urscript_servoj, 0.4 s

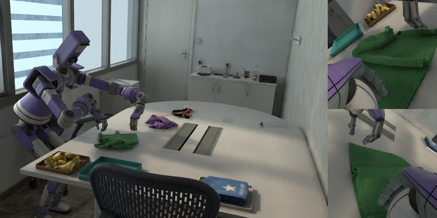R joints 86 27 -79 132 21 -114 96, 412 -31 54, 0 0 -100, 98 -20 0, 31, tips 15 24 124, 21 70 125, 4 70 125, -13 71 121. L joints 104 23 -72 52 105 -74 -72, 613 74 53, 0 0 -100, 7 100 0, 31, tips 15 -24 125, 21 -70 125, 4 -70 125, -12 -71 122. Torso joints 331. Base. Camera 1306 -2013 782, -22 94 -26, 97 24 6
servoj([1.5007, 0.4693, -1.3862, 2.3018, 0.3749, -1.9847, 1.6746]) # right
rq_move(173) # right
set_thumb([0.015, 0.024, 0.124]) # right
set_index([0.021, 0.070, 0.125]) # right
set_middle([0.004, 0.070, 0.125]) # right
set_ring([-0.013, 0.071, 0.121]) # right
servoj([1.8216, 0.3929, -1.2585, 0.9151, 1.8376, -1.2970, -1.2610]) # left
rq_move(173) # left
set_thumb([0.015, -0.024, 0.125]) # left
set_index([0.021, -0.070, 0.125]) # left
set_middle([0.004, -0.070, 0.125]) # left
set_ring([-0.012, -0.071, 0.122]) # left
set_torso([0.331])
set_base([0.000, 0.000, 0.0000])

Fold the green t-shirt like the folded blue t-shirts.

servoj([1.4972, 0.4723, -1.3895, 2.2998, 0.3702, -1.9808, 1.6741]) # right
rq_move(172) # right
set_thumb([0.015, 0.024, 0.125]) # right
set_middle([0.004, 0.071, 0.125]) # right
servoj([1.8217, 0.3857, -1.2585, 0.9027, 1.8366, -1.2990, -1.2694]) # left
rq_move(172) # left
set_middle([0.004, -0.069, 0.125]) # left
